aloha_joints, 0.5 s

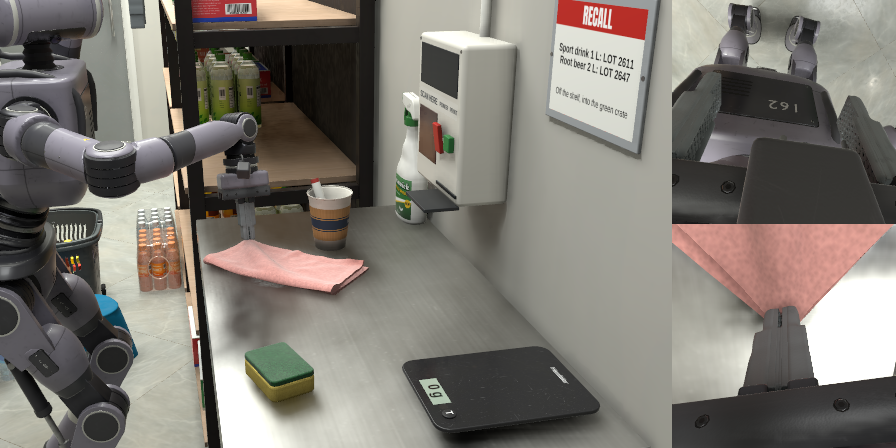R joints 83 56 -80 98 -104 101 121, 466 -357 26, 3 -21 -98, -99 -15 1, 1. L joints 163 -6 -114 58 -14 110 -120, 279 -23 415, 0 0 -100, 0 -100 0, 94. Torso joints 349. Camera 346 -1802 562, 19 92 -34, 98 -21 -1
[2.847, -0.097, -1.997, 1.006, -0.242, 1.914, -2.089, 1.00, 1.446, 0.981, -1.402, 1.708, -1.813, 1.763, 2.112, 0.01, 0.349]

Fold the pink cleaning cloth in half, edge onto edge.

[2.847, -0.097, -1.997, 1.006, -0.242, 1.914, -2.089, 1.00, 1.446, 0.981, -1.402, 1.709, -1.813, 1.763, 2.112, 0.38, 0.349]
